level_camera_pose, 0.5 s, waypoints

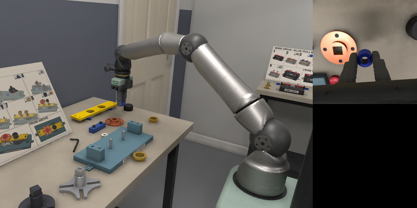R -127 422 1189, 0 100 0, 43 0 90, 25. Camera 1360, 3 33 94, 100 -8 0
R468605547500600500543500590025

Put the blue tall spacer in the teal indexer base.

R468598528500600499543501590019
